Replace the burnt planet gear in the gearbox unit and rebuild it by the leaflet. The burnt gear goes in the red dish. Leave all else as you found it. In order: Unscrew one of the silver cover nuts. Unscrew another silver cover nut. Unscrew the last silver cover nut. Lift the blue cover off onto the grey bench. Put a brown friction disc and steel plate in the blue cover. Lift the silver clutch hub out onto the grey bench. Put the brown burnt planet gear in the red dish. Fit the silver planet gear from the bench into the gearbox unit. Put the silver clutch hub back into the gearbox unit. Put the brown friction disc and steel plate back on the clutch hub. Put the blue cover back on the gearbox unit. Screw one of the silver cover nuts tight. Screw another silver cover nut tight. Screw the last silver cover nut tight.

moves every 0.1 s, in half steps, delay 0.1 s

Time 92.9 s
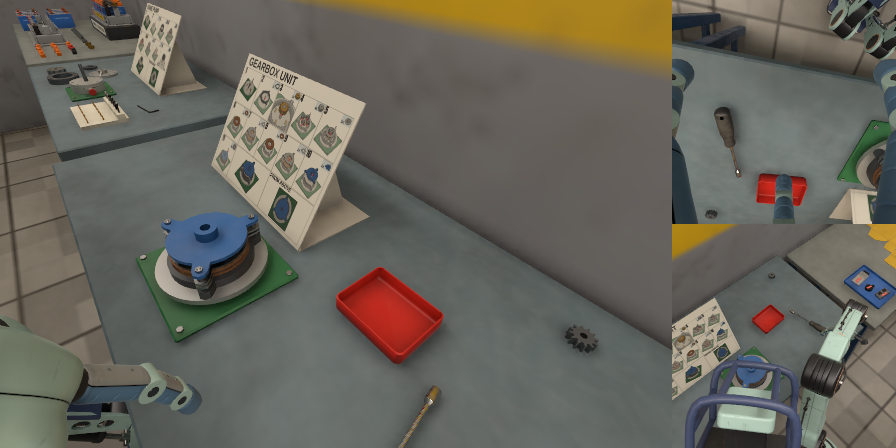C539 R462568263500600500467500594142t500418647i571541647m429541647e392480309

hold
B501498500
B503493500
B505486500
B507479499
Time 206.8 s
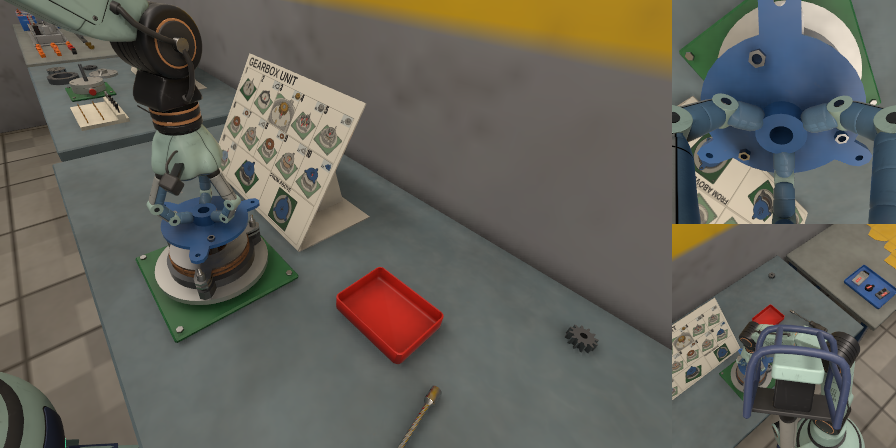C539 R453583355500600501407500537031t500475632i520512632m480512632e407478295

R559470407
R562488400498500500500
R560506399
R560524401
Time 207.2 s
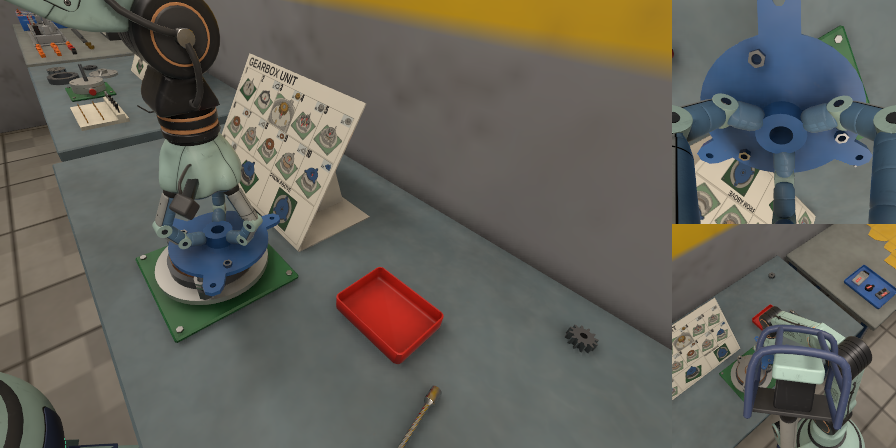C539 R465579335499600501407499537031t500475632i520512632m480512632e402477289

R563536402
R560554411
R552576421
R537590440
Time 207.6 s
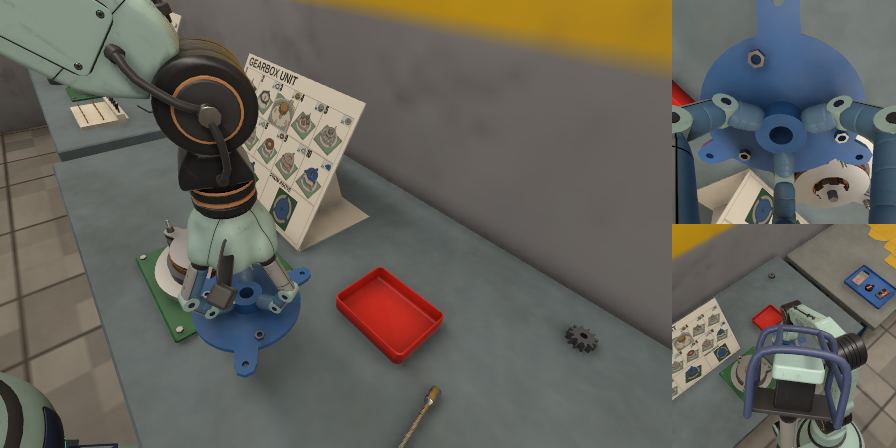C539 R476586317499600501407499537031t500475632i519511632m480512632e407478290

R523592461
R514582477
R510568486
R505552493
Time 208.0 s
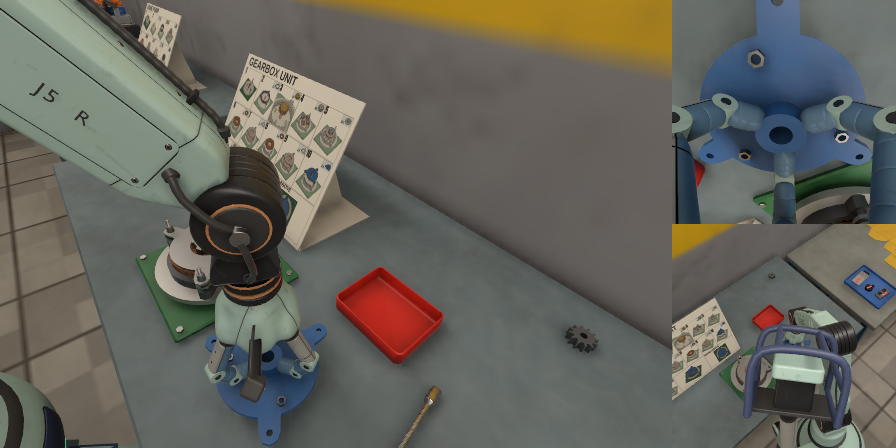C539 R482607307499600500407499537031t500475632i519511632m481512632e421483293

R502536498
R500520498
hold
R498500500
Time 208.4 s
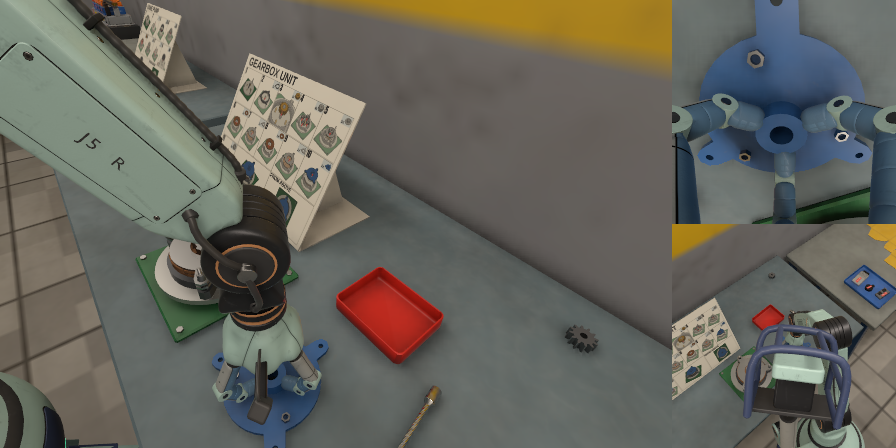C539 R483614306500600500407500537031t500475632i520511632m481512632e427486294

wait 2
R500500500t500506497i490495495m509494494
Rt500501500i499500500m501500500
Rt500498500i502501500m498501500
Rt500496500i504502500m496502500
Rt500493501i507503500m493504500
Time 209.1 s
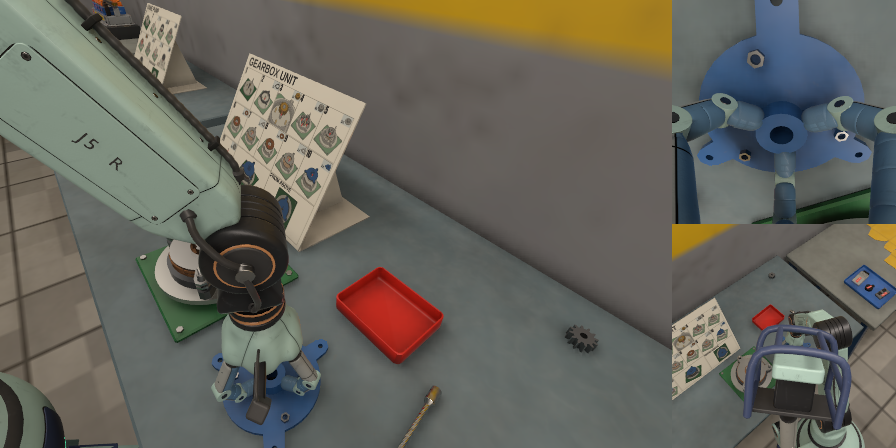C539 R483614306500600500407500537032t500475632i520512632m480512632e427485294

Rt500493501i507503500m493503500
Rt500497500i505502500m495502500
Ri502501500
R500490500t500501500
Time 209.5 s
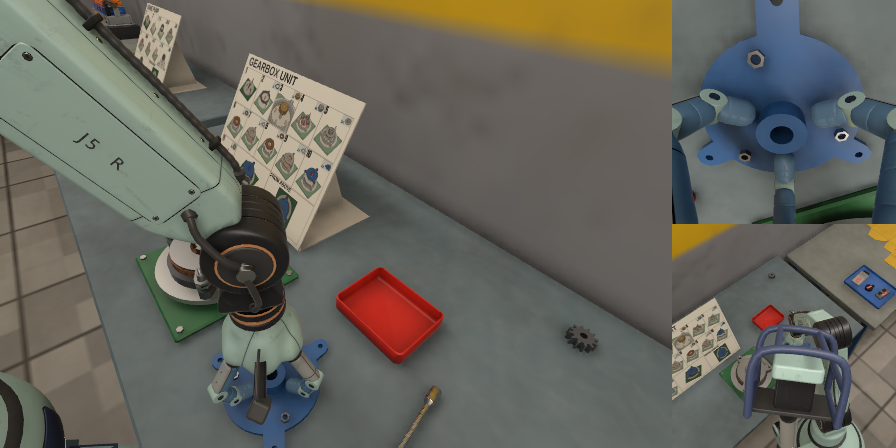C539 R483614306500600500407500537046t500468633i526515632m474516632e427485294

R498470500
R493452507
R486440521
R475436541
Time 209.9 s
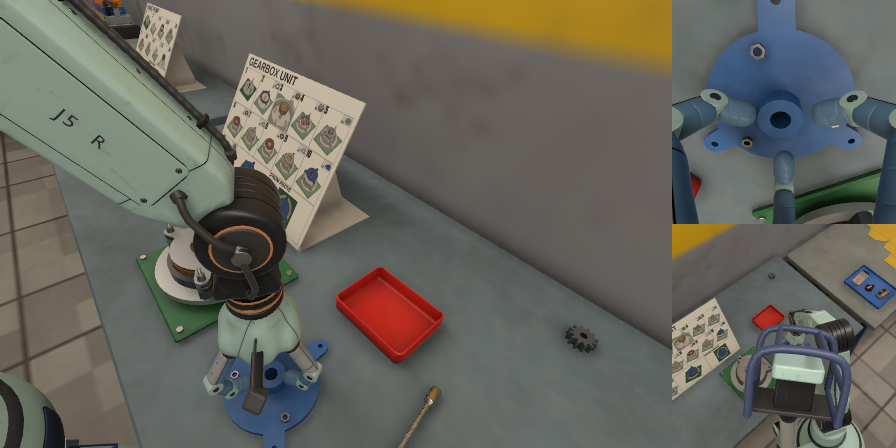C539 R482608307500600500407500537048t500468633i527516632m472516632e423483294

R461438562
R449446575
R445454584
R444460588
